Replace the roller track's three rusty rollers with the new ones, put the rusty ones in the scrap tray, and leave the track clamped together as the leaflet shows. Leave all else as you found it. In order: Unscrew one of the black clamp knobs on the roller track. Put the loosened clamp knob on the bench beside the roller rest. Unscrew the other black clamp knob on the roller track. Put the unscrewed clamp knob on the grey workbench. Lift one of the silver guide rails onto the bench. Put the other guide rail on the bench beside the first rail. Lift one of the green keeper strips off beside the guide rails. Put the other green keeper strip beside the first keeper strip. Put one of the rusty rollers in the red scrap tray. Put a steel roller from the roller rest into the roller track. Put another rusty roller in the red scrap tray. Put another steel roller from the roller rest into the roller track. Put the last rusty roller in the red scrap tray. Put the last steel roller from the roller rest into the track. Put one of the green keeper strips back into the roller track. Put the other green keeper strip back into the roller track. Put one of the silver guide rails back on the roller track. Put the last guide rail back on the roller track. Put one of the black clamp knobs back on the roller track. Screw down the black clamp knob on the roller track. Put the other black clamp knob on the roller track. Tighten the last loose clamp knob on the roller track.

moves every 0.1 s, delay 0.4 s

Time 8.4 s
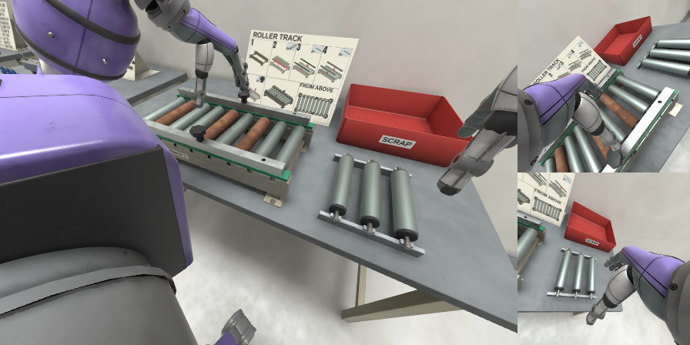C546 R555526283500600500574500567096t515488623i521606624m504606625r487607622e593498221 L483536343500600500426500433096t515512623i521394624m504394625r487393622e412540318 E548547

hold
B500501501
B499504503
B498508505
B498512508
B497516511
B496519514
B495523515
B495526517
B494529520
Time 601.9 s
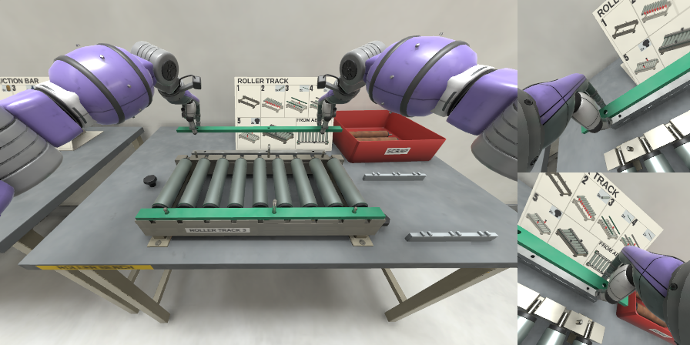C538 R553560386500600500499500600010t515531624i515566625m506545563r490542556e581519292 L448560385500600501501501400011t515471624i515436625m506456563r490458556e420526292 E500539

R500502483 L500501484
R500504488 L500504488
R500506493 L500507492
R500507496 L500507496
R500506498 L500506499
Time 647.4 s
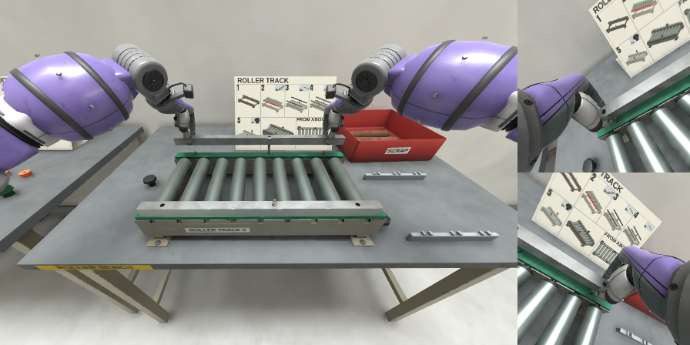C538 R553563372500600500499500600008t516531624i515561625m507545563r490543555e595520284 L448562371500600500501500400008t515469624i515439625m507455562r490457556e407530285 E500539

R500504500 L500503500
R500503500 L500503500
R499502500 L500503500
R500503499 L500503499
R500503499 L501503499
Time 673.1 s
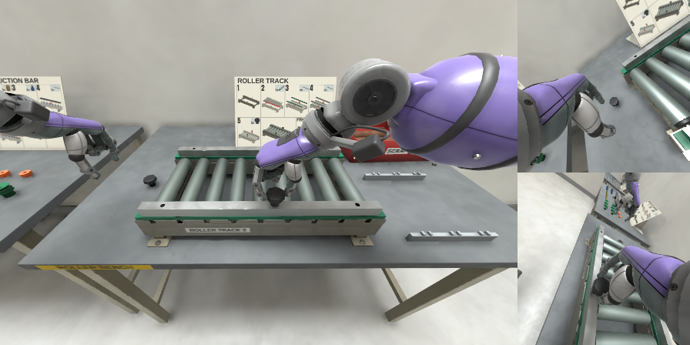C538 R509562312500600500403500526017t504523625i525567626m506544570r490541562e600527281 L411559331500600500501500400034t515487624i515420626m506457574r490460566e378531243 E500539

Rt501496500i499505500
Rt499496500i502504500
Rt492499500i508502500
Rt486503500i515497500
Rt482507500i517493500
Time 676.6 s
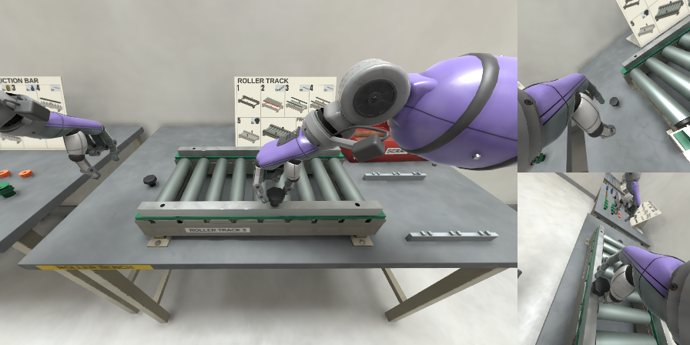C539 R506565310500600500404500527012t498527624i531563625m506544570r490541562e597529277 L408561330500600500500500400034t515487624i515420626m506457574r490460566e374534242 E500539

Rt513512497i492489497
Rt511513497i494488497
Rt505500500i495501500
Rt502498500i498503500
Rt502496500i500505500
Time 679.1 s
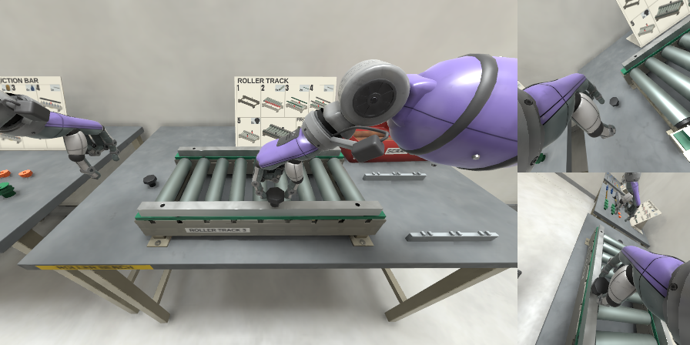C538 R509563312500600500403500526020t509521625i520569625m506544570r490541562e600527281 L411559331500600500501500400034t515487624i515420626m506457574r490460566e378531243 E500539

Rt494498500i507502500
Rt487502500i513498500
Rt482507500i516494500
Rt486509500i513492500
Rt494510499i505491499
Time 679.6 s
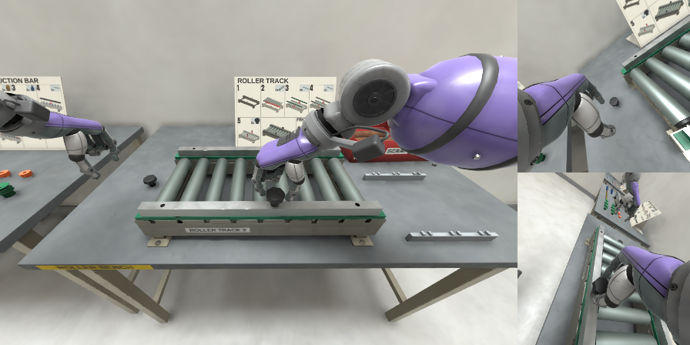C539 R506565310500600500404500527026t514518625i515573625m506544570r490541562e597529277 L408561330500600500500500400034t515487624i515420626m506457574r490460566e374534242 E500539

Rt504512499i497489498
Rt509514499i493487497
Rt512509500
Ri494491498
Rt512508499i493491497
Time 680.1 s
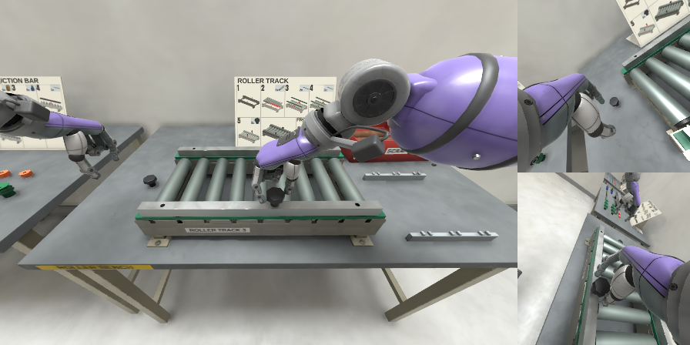C538 R509562312500600500403500526015t496525625i534566625m506544570r490541562e600527281 L411559331500600500501500400034t515487624i515420626m506457574r490460566e378531243 E500539

Rt513508499i492491497
Rt514509498i492491496
Rt514510498i491491497
Rt514511497i492490496
Rt513512497i493489497
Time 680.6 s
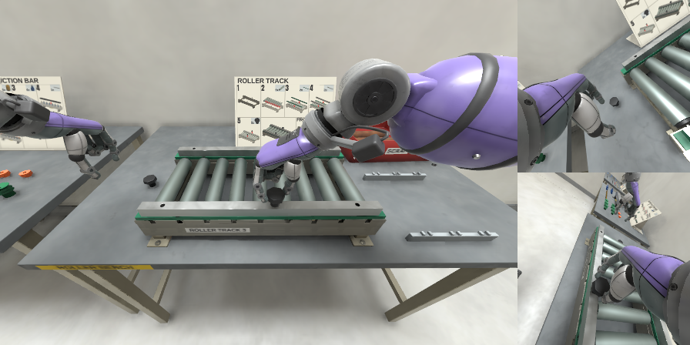C538 R509562312500600500403500526013t499527625i530564626m506544570r490541562e600527281 L411559331500600500501500400034t515487624i515420626m506457574r490460566e378531243 E500539

Rt511514497i495488497
Rt505500500i496501500
R500500499t503497500i498504500
Rt501496500i500504500
Rt497497500i504503500
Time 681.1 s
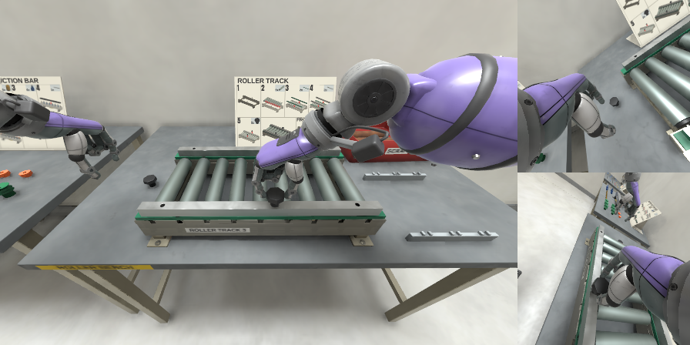C538 R509562312500600500403500526021t510521624i519569625m506544570r490541562e600527281 L411559331500600500501500400034t515487624i515420626m506457574r490460566e378531243 E500539

Rt490500500i511500500
Rt483505500i516495500
Rt483508500i516492500
Rt491509500i509491500
Rt501512500i500490499
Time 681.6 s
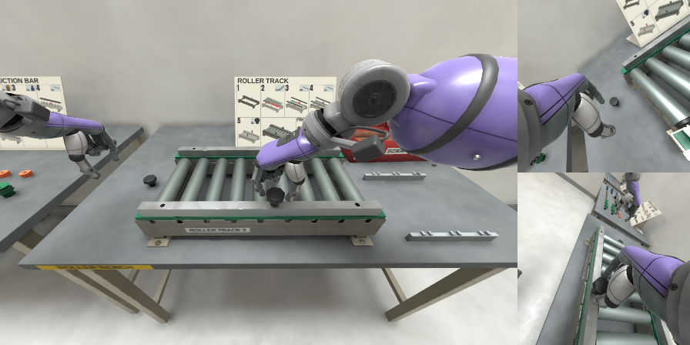C538 R509563312500600500403500526027t514517625i516574626m506544570r490541562e600527281 L411559331500600500501500400034t515487624i515420626m506457574r490460566e378531243 E500539

Rt509514499i494487497
Rt510513499i493487497
Rt511509499i493491497
Rt512508500
Rt512508499i492492496
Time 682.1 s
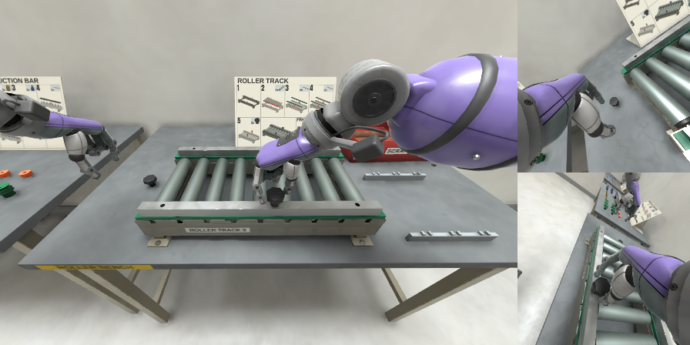C538 R509563312500600500403500526013t496526625i534564626m506544570r490541562e600527281 L411559331500600500501500400034t515487624i515420626m506457574r490460566e378531243 E500539

Rt513509498i492491496
Rt514510498i492491497
Rt514511498i492490497
Rt513512497i492489497
Rt512513497
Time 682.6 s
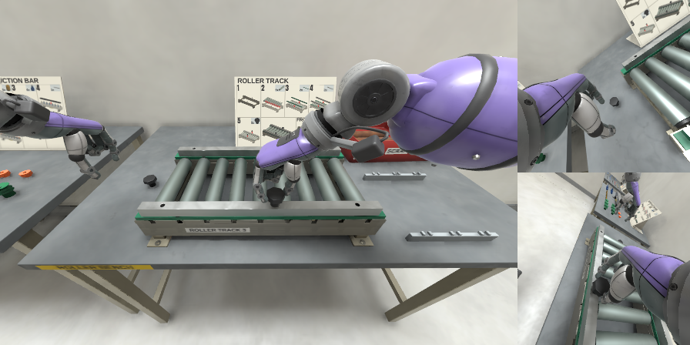C538 R509563312500600500403500526014t500526625i529564626m506544570r490541562e600527281 L411559331500600500501500400034t515487624i515420626m506457574r490460566e378531243 E500539

Ri496488497
Rt503499500i497503500
Rt502496500i499505500
Rt499496500i502505500
Rt492499500i508502500
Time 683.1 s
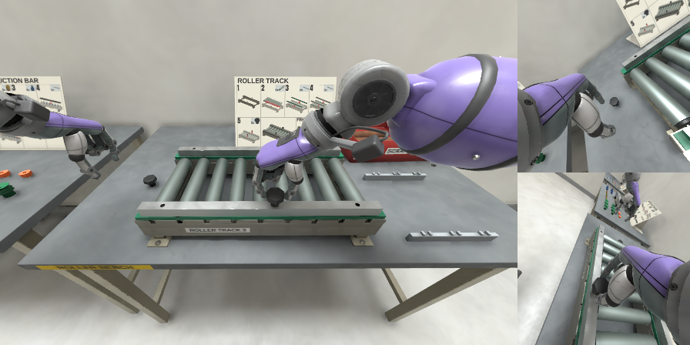C538 R509563312500600500403500526021t512521625i517569626m506544570r490541562e600527281 L411559331500600500501500400034t515487624i515420626m506457574r490460566e378531243 E500539

Rt485503500i514497500
Rt482507500i516493500
Rt488509499i512491499
Rt497511499i504490499
Rt506513499i496488498
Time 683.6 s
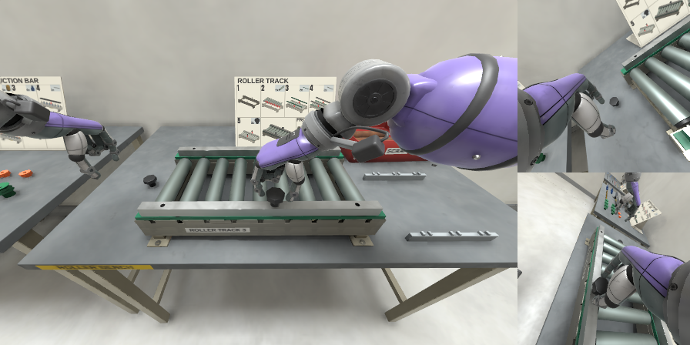C538 R509562312500600500403500526027t513517625i518574626m506544570r490541562e600527281 L411559331500600500501500400034t515487624i515420626m506457574r490460566e378531243 E500539

Rt509513499i492487497
Rt511509500i493490497
Rt511508500i493491497
Rt512508500i493491497
Rt513509499i493492497
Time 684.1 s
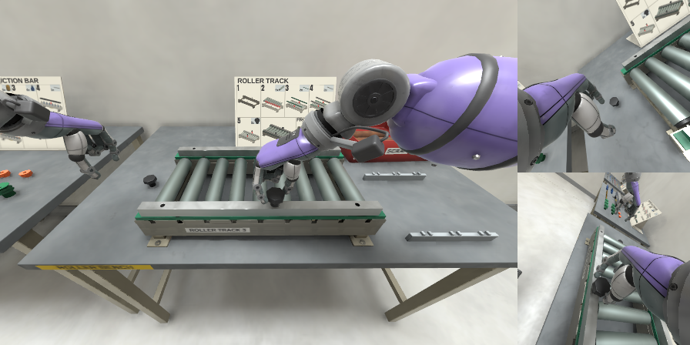C538 R509563312500600500403500526011t497528624i533563625m506544570r490541562e600527281 L411559331500600500501500400034t515487624i515420626m506457574r490460566e378531243 E500539

Rt514509498i492491496
Rt514510497i491491496
Rt514511497i492490496
Rt512513497i493489497
Rt510514497
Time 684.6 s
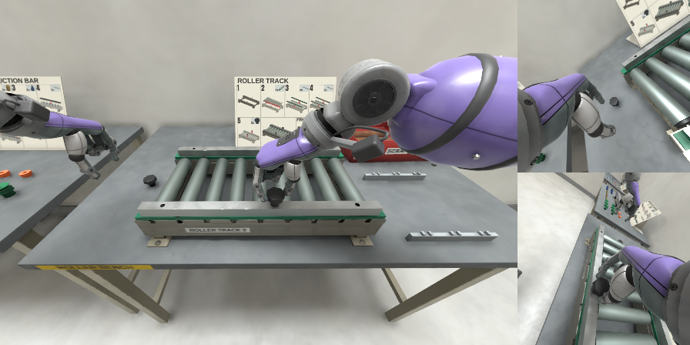C538 R509562312500600500403500526015t501525625i528565626m506544569r490541562e600527281 L411559331500600500501500400034t515487624i515420626m506457574r490460566e378531243 E500539

Rt504499500i497501500
Rt501496500i499504500
Ri500504500
Rt495498500i505503500
Rt488501500i512499500
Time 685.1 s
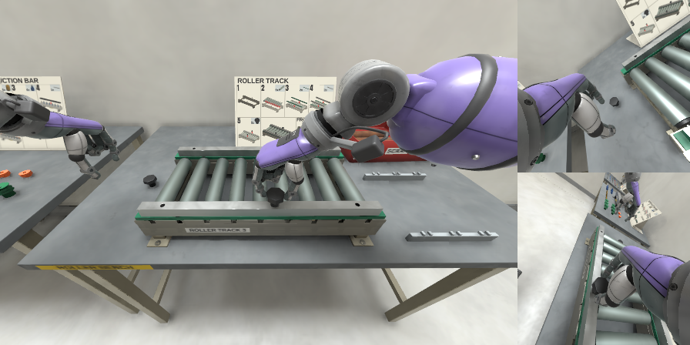C538 R509563312500600500403500526021t514521625i516570625m506544569r490541562e600527281 L411559331500600500501500400034t515487624i515420626m506457574r490460566e378531243 E500539

Rt483505500i517495500
Rt484508500i515492500
Rt493510500i507491500
Rt502512500i498489499
Rt509514499i493487497
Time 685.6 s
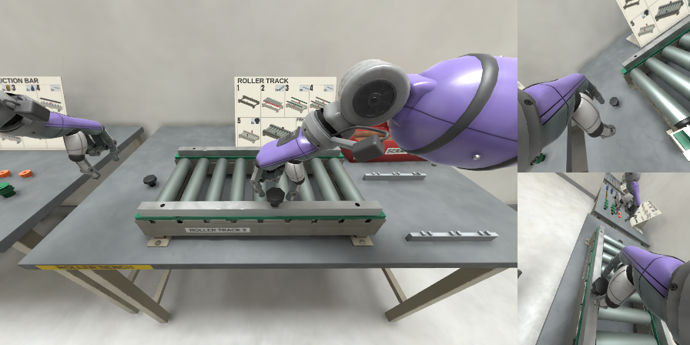C538 R509562312500600500403500526027t510517625i520574625m506544570r490541562e600527281 L411559331500600500501500400034t515487624i515420626m506457574r490460566e378531243 E500539

Rt512510500i493489497
Ri494491497
Rt511507499i493491497
Rt512508499i493491497
Rt513508498i492491497
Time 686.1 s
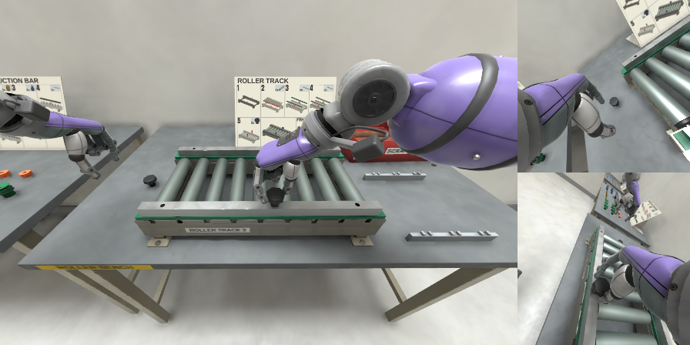C539 R506565310500600500404500527011t497528625i532563625m506544570r490541562e597529277 L408561330500600500500500400034t515487624i515420626m506457574r490460566e374534242 E500539

Rt514509498i492491497
Rt513510497i491490496
Rt512511497i492489496
Rt511512497
Rt504499500i496501500
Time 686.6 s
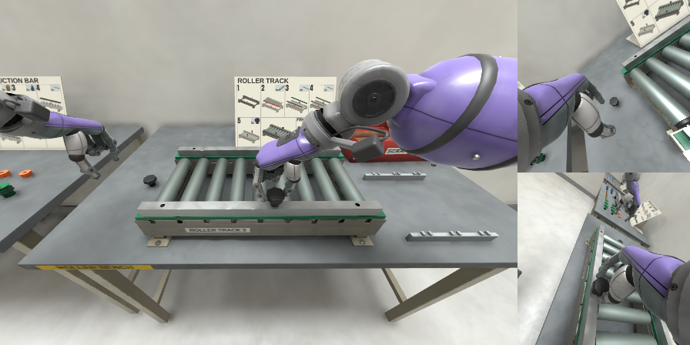C538 R509563312500600500403500526015t503525625i527566626m506544570r490541562e600527281 L411559331500600500501500400034t515487624i515420626m506457574r490460566e378531243 E500539

Rt502497500i498503500
Rt501495500i499505500
R500500500t498496500i503503500
Rt491499500i510501500
Rt484504500i515496500
